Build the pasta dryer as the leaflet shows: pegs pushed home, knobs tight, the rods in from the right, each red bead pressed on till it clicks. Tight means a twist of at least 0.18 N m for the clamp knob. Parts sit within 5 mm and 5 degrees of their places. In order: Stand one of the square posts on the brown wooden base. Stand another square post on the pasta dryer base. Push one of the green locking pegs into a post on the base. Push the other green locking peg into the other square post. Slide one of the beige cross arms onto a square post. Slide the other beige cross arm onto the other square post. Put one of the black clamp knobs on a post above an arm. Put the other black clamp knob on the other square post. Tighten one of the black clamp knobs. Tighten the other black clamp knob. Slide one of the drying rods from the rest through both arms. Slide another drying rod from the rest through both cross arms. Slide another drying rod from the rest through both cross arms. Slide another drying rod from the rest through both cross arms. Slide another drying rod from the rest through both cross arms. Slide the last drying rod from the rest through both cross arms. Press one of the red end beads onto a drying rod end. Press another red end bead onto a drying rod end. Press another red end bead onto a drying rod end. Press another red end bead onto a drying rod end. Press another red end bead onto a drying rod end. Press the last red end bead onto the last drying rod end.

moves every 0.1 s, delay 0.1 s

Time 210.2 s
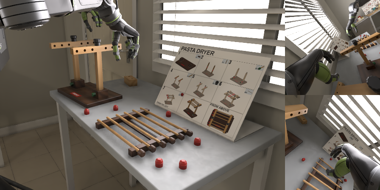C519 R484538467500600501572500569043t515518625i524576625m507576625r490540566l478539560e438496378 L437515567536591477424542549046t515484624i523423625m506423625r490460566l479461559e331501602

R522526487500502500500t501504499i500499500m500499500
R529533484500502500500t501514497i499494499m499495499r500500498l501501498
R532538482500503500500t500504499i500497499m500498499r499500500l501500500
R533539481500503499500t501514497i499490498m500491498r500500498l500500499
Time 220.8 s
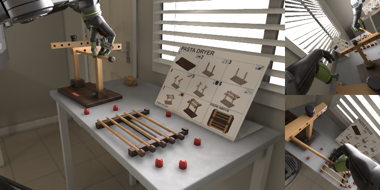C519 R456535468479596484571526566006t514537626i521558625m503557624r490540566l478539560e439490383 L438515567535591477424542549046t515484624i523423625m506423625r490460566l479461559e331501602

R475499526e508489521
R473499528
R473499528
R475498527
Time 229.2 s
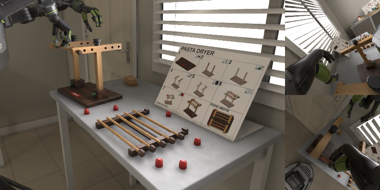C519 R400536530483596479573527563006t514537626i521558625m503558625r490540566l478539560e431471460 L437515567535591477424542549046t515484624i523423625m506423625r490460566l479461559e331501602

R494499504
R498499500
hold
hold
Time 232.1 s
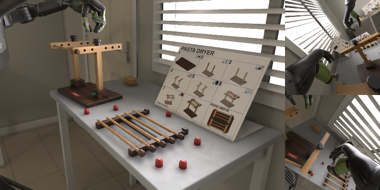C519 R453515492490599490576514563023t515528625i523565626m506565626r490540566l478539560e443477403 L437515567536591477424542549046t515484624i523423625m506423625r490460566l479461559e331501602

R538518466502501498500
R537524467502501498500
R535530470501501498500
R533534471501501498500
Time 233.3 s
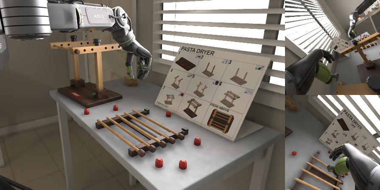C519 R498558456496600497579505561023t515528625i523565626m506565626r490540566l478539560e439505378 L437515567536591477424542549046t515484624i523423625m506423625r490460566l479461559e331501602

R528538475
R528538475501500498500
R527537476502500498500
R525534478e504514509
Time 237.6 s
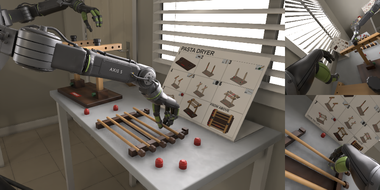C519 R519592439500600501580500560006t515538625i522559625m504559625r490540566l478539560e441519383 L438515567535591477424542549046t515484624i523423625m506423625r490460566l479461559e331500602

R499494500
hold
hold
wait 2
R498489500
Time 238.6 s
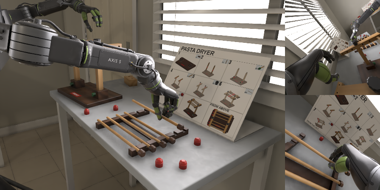C519 R516580441500600501580499561005t515538625i522559625m504559625r490540566l478539560e438512378 L438515567535591477424542549046t515484624i523423625m506423625r490460566l479461559e331501602

R466459516500497500500
R465459517499497500500
R464460517499498500500
R464461517499498501500
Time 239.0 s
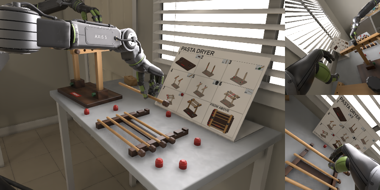C519 R501563448502600500577499564005t515538625i522559625m504559625r490540566l478539560e434506371 L437515567536591477424542549046t515484624i523423625m506423625r490460566l479461559e331501602

R464460517500497501500
R464460517500497500500e497485498
R464460517499497500500
R465463518
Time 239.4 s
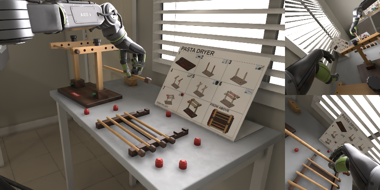C519 R486546455502600499575499566005t515538625i522559625m504559625r490540566l478539560e432500370 L438515567535591477424542549046t515484624i523423625m506423625r490460566l479461559e331501602

R468469519500498501500
R474481518500498501500
R482491515
R491497508
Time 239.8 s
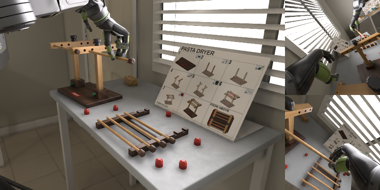C519 R473535462501600498573500568005t515538625i522559625m504559625r490540566l478539560e434496373 L437515567535591477424542549046t515484624i523423625m506423625r490460566l479461559e331501602

hold
hold
hold
hold
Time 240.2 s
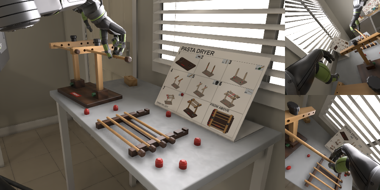C519 R472535464501600498573500568005t515538625i522559625m504559625r490540566l478539560e435496373 L438515567535591477424542549046t515484624i523423625m506423625r490460566l479461559e331501602

hold
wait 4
R496500501
R494501504
R493501506
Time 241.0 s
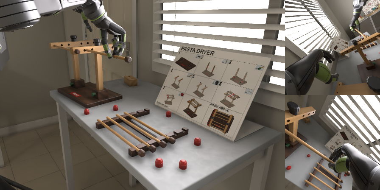C519 R471535464501600498573500568005t515538625i522559625m504559625r490540566l478539560e435496374 L437515567535591477424542549046t515484624i523423625m506423625r490460566l479461559e331501602

R494501506
R495500505
R495499503
R495499503
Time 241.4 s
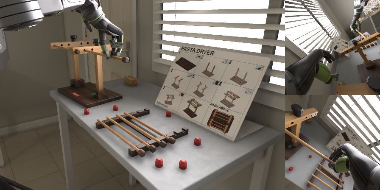C519 R469536467501600498573500568005t515538625i522559625m504559625r490540566l478539560e436496375 L437515567535591477424542549046t515484624i523423625m506423625r490460566l479461559e331501602

R495499503
R497499502
hold
hold
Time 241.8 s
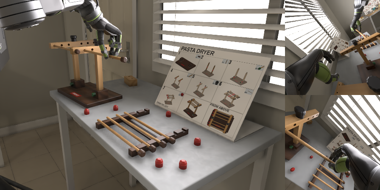C519 R468536468501600498573500568005t515538625i522559625m504559625r490540566l478539560e436496376 L437515567535591477424542549046t515484624i523423625m506423625r490460566l479461559e331501602

hold
hold
R494498505e502495504
R488498511500500499500
R484498515
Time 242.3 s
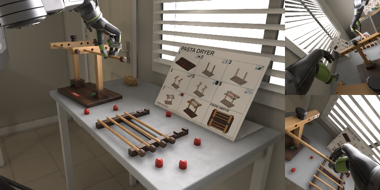C519 R466536470502600498573500569005t515538625i522559625m504559625r490540566l478539560e437494378 L438515567535591477424542549046t515484624i523423625m506423625r490460566l479461559e331501602

R483498517
R479498522
R475498526
R473499528e512489530
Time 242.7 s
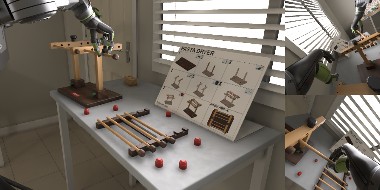C519 R457536480502600498573500568005t515538625i522559625m504559625r490540566l478539560e442492386 L437515567535591477424542549046t515484624i523423625m506423625r490460566l479461559e331501602

R473499529e511487533
R474499527
R477498523
R482498517
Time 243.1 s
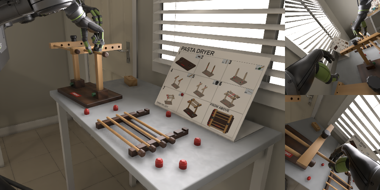C519 R446536492502600498573500568005t515538625i522559625m504559625r490540566l478539560e446487400 L437515567535591477424542549046t515484624i523423625m506423625r490460566l479461559e331501602

R488499511
R494499504
R498499500
hold
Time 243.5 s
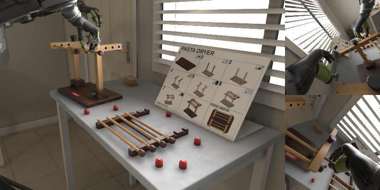C519 R443535495502600498573500568005t515538625i522559625m504559625r490540566l478539560e447486404 L437515567535591477424542549046t515484624i523423625m506423625r490460566l479461559e331501602

hold
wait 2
R499499499t499501500i500498499m500498499
Rt501500500i500500501m500499500
R499499499t500498500i500502500m500502500
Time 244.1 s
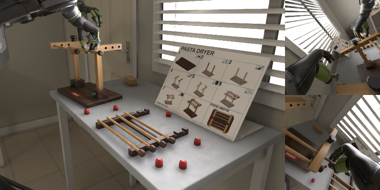C519 R443536495502600498573500568007t515536625i522559625m504559625r490540566l478539560e447486405 L437515567536591477424542549046t515484624i523423625m506423625r490460566l479461559e331501602

R499498499t500497500i500504500m500505500
R499490498t500491500i500508500m500508500
R498481500t500492499i501505500m501505500
R492477508498500502500t500495499m502502500
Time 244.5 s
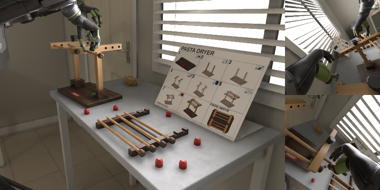C519 R443532495502600498573500568021t515529625i522566626m504566625r490540566l478539560e446484405 L437515567535591477424542549046t515484624i523423625m506423625r490460566l479461559e331501602

R483477518496500505500i502500500
R475485528494501509500e498482543
R470494536492501511500m501500500e497486553
R470500537492501510500e495492554
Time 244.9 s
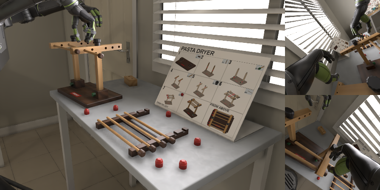C519 R433525507490599489573515567023t515528624i524566626m506566625r490540566l478539560e445477422 L437515567535591477424542549046t515484624i523423625m506423625r490460566l479461559e331501602

R474503533494501509500e494497547
R484508521496500506500
R495512509
R500509501
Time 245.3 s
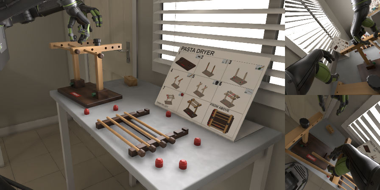C519 R425529517481596481571526565023t515528624i524566626m506566625r490540566l478539560e444477436 L437515567536591477424542549046t515484624i523423625m506423625r490460566l479461559e331501602

hold
hold
hold
hold
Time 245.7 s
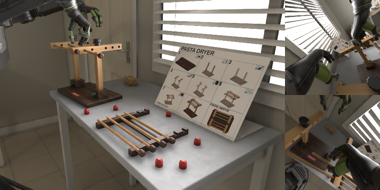C519 R426530517481597482571526565023t515528624i524566626m506566625r490540566l478539560e444478436 L437515567536591477424542549046t515484624i523423625m506423625r490460566l479461559e331501602

hold
hold
hold
hold
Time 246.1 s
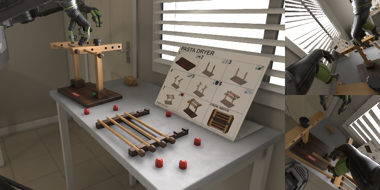C519 R426530517481597482571526565023t515528624i524566626m506566625r490540566l478539560e444478436 L437515567535591477424542549046t515484624i523423625m506423625r490460566l479461559e331501602

R499499497
hold
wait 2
R499503498
R497508497
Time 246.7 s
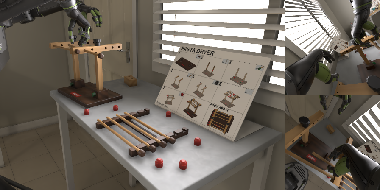C519 R426530517481597482571526565023t515528624i524566626m506566625r490540566l478539560e444478436 L437515567536591477424542549046t515484624i523423625m506423625r490460566l479461559e331501602

R497511497
R497510497
hold
R499501498
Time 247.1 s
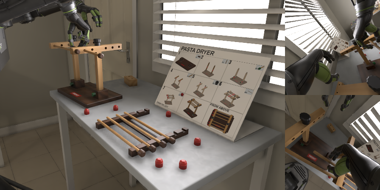C519 R425534516481597482571526565023t515528624i524566626m506566625r490540566l478539560e445480436 L437515567535591477424542549046t515484624i523423625m506423625r490460566l479461559e331501602

hold
hold
R499499498
R499500498
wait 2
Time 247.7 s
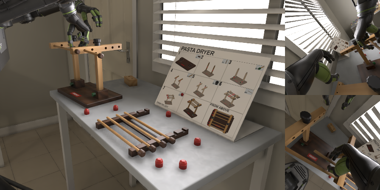C519 R424535516481597482571526565023t515528624i524566626m506566625r490540566l478539560e445480436 L437515567535591477424542549046t515484624i523423625m506423625r490460566l479461559e331501602

hold
Rt500502501i498498500m499497500
hold
Rt500503501i499498500m499497500
Rt500505500i500498500m499497500
Rt500506500i500498500m499496500
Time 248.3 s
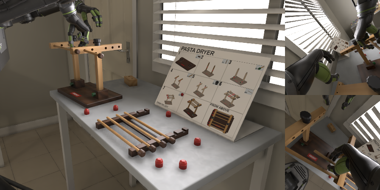C519 R424535516481597482571526565016t515531625i522563626m505562625r490540566l478539560e445480436 L437515567536591477424542549046t515484624i523423625m506423625r490460566l479461559e331501602

Rt501506499i499498500m499496499
Rt501506499i499498500m499496499
Rt501505499i500497499m500496498
Rt501507499i500497500m500495498
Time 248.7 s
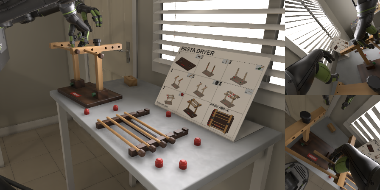C519 R425535516481597482571526565008t515537625i521560625m504559625r490540566l478539560e445480436 L437515567535591477424542549046t515484624i523423625m506423625r490460566l479461559e331501602

Rt500507499i500497500
Rt500508498
Rt499509498i499495499
R498499500
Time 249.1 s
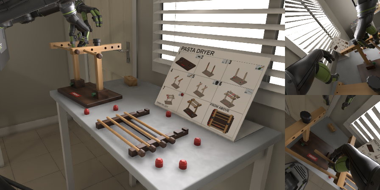C519 R424535516481597482571526565006t515538625i521559626m504559625r490540566l478539560e445480436 L437515567535591477424542549046t515484624i523423625m506423625r490460566l479461559e331501602

R493500506499500500500t499508498
R486500513498500499500
R480500520498500498500
R477500523498500498500
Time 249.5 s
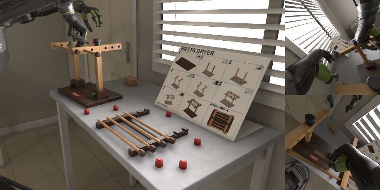C519 R420535522482596480571527565006t514538625i521559626m503559625r490540566l478539560e442479444 L437515567535591477424542549046t515484624i523423625m506423625r490460566l479461559e331501602

R479501520498501498500
R484501515499500498500
R492500506500500499500
R498499500
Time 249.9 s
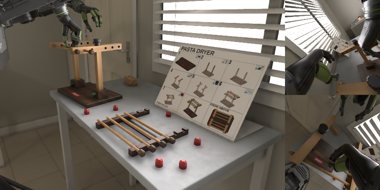C519 R413536529485596478572526564006t514538625i521558626m503559625r490540566l478539560e438478454 L437515567536591477424542549046t515484624i523423625m506423625r490460566l479461559e331501602

hold
hold
hold
hold
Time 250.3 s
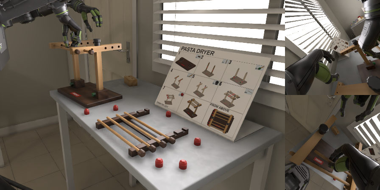C519 R413536529484596478572526564006t514538625i521558626m503559625r490540566l478539560e438478454 L437515567535591477424542549046t515484624i523423625m506423625r490460566l479461559e331501602

hold
R497498501
R494498503
R494498504e495497507
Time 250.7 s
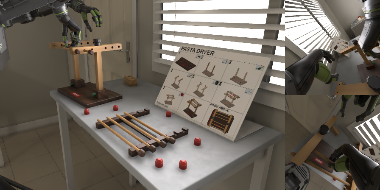C519 R412536530484596478572526564006t514538625i521558626m503559625r490540566l478539560e437478455 L437515567535591477424542549046t515484624i523423625m506423625r490460566l479461559e331501602

R495499504501500500500e496497505
R495499503
R495499502
hold
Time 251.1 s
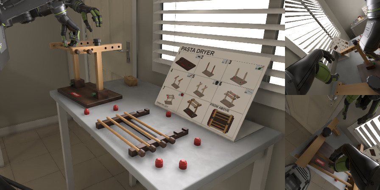C519 R410536532484596478572526564006t514538625i521558626m503559625r490540566l478539560e436477457 L437515567536591477424542549046t515484624i523423625m506423625r490460566l479461559e331501602

hold
hold
R493498505
R487498511
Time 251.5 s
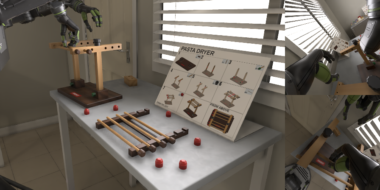C519 R409536533484596479572526564006t514538625i521558626m503559625r490540566l478539560e435477458 L438515567535591477424542549046t515484624i523423625m506423625r490460566l479461559e331501602

R485499514
R487499513
R492499506
R497499500
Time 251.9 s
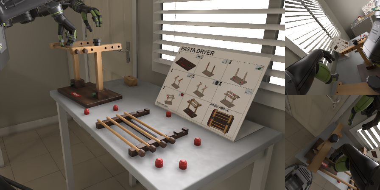C519 R404536539484596478572526564006t514538625i521558626m503559625r490540566l478539560e431477464 L437515567536591477424542549046t515484624i523423625m506423625r490460566l479461559e331501602

hold
hold
hold
R499499499
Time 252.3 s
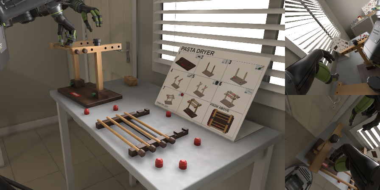C519 R404536538484596479572526564006t514538625i521558626m503559625r490540566l478539560e431477464 L438515567535591477424542549046t515484624i523423625m506423625r490460566l479461559e332501602

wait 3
Rt499501499i500498499m500498499
R499499499t499500500i500499500m500499500
Rt500498500i500502500m500502500
R499497499t500497500i499505500m500505500
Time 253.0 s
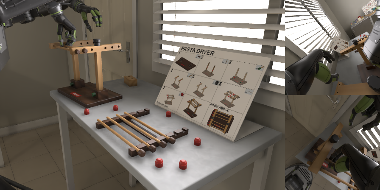C519 R404536538484596479572526564008t514536626i521559626m503559625r490540566l478539560e431478465 L437515567535591477424542549046t515484624i523423625m506423625r490460566l479461559e331501602

R501489500t501489499i500510500m500510500
R504480500t501491499i502507500m501508500
R513475492t501495499i503502499m502502500
R523474482501500499500t501500500i502499500m502498501
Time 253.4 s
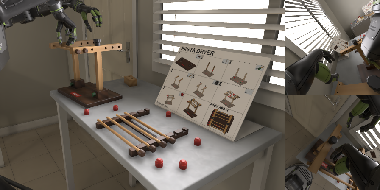C519 R405530539484596479572526564025t515527625i522567626m504568625r490540566l478539560e431475462 L437515567536591477424542549046t515484624i523423625m506423625r490460566l479461559e332501602

R531478471502501499500t500501500e516491466
R535483463503501499500t500501500m501499500e519494458
R537486460503501498500e518498455
R537486459502501498500e516501454
